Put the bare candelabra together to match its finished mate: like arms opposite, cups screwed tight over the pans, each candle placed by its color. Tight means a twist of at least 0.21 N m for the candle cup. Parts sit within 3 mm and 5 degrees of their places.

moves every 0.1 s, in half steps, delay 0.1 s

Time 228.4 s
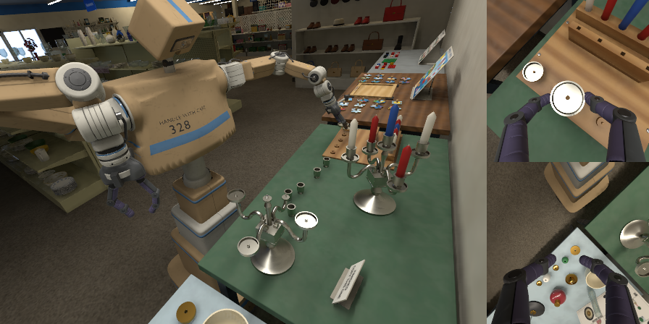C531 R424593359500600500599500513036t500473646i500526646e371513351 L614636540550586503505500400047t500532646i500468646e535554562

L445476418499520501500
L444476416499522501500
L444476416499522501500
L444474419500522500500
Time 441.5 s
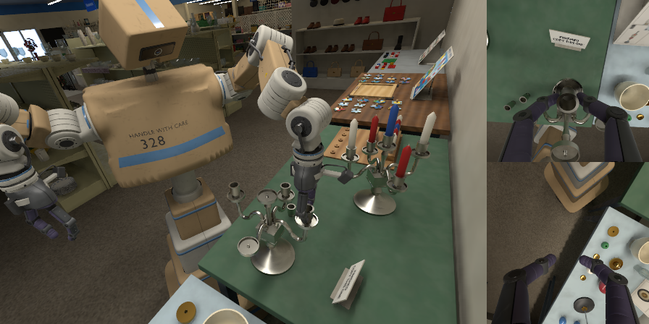C531 R382593345501600500598499480036t500473646i500526646e329514355 L525602354500600501451501413022t500520645i500481646e513519412

L501498504500516500500
L500498506500518500500
L500498506500518500500
L501498504500518500500
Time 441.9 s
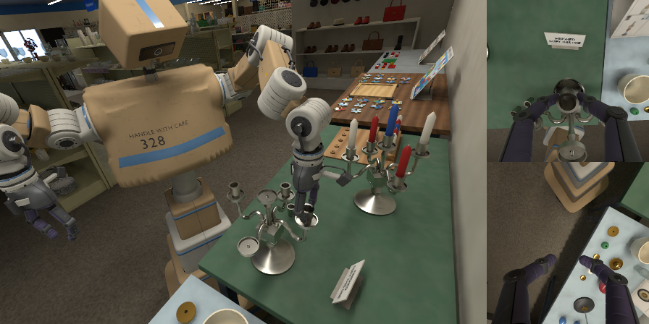C531 R382593345501600500598499480036t500473646i500526646e329514355 L525602354500600501441501419022t500520645i500481646e513519412

L501498504500518500500
L500498506500518500500
L500498506500516500500
L501498504500516500500
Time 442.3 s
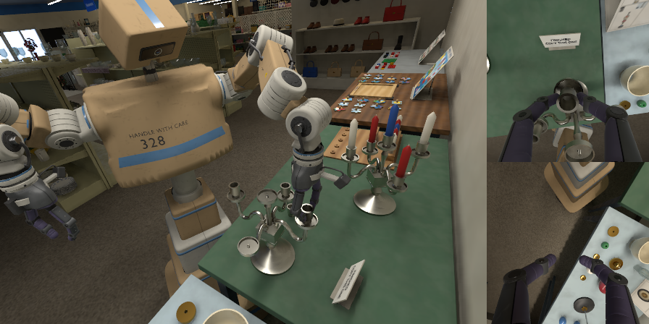C531 R382593345501600500598499480036t500473646i500526646e329514355 L525602354500600501432501427022t500520645i500481646e513519412

L501498504500518500500
L501498504500514500500
L501498504500508500500
L501498504500506500500
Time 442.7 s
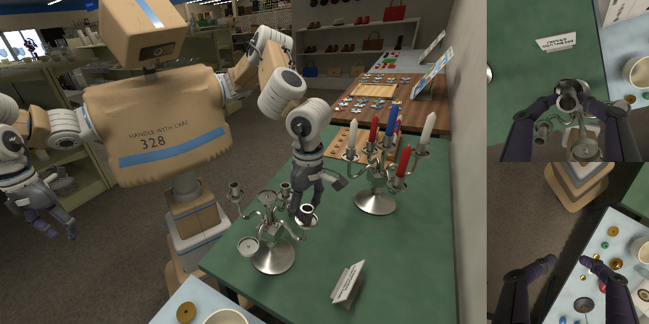C531 R382593345501600500598499480036t500473646i500526646e329514355 L525602354500600501424501435022t500520645i500481646e513519412

L500498506500508500500
L500498506500508500500
L501498504500506500500
L501498504500506500500
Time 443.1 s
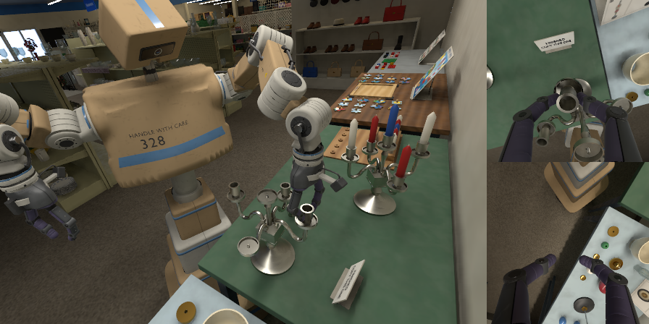C531 R382593345501600500598499480036t500473646i500526646e329514355 L524602354500600501421501438022t500520645i500481646e513519412

L501498504500506500500
L501498504500508500500
L501498504500508500500
L501498504500506500500
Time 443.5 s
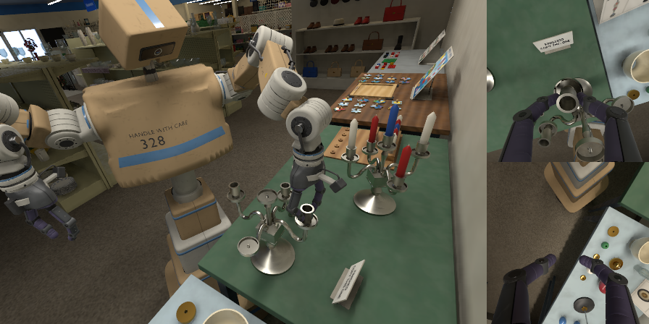C531 R382593345501600500598499480036t500473646i500526646e329514355 L524602354500600501419501441022t500520645i500481646e513519412

L501498504500506500500
L501498504500508500500
L500498506500508500500
L500498506497506500500
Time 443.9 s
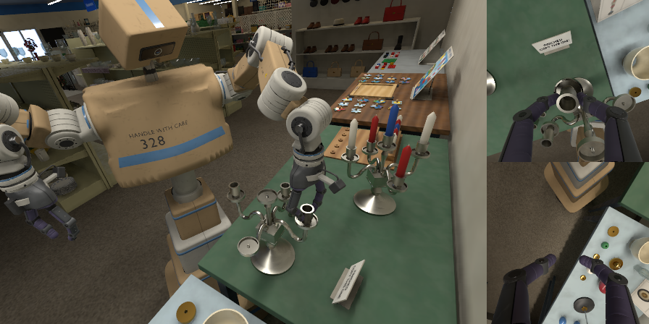C531 R382593345501600500598499480036t500473646i500526646e329514355 L525602354500600501417501444022t500520645i500481646e513520412

L501498504499506501500
L503498506500508500500
L501498504500508500500
L500498506500508500500
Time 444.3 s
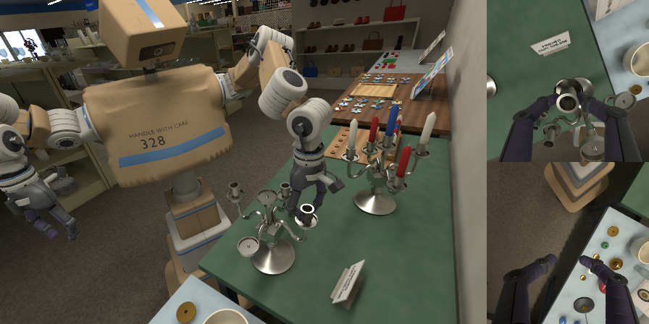C531 R382593345501600500598499480036t500473646i500526646e329514355 L525602354500600500415500448022t500520645i500481646e513519412

L501498504500506500500
L501498504500506500500
L501498504500508500500
L500498506500508500500
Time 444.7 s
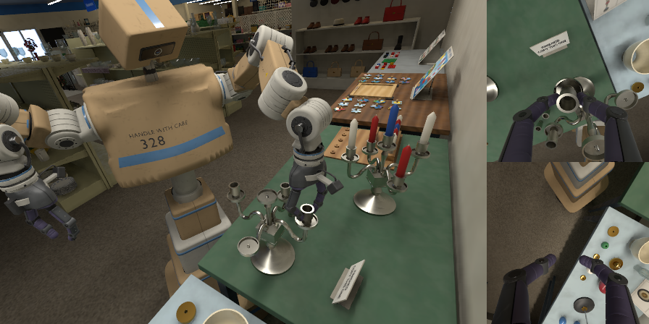C531 R382593345501600500598499480036t500473646i500526646e329514355 L524602354500600501413500451022t500520645i500481646e513519412

L500498506500508500500
L501498504500508500500
L501498504500508500500
L501498504499506499500
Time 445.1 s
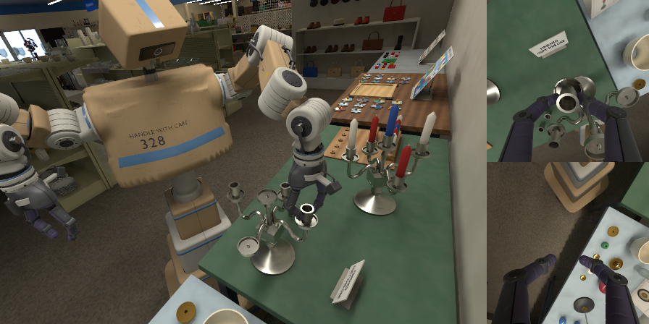C531 R382593345501600500598499480036t500473646i500526646e329514355 L524602354500600501411500455022t500520645i500481646e513519412

L503498506499506499500
L503498506500508500500
L501498504500508500500
L501498504500508500500
